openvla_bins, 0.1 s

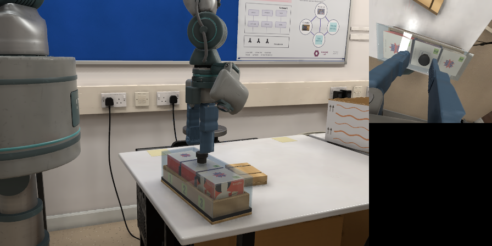R 47 53 717, -1 98 20, 46 18 -87, 46. Camera 318, 0 -98 -20

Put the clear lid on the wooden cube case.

128 115 125 128 128 128 234
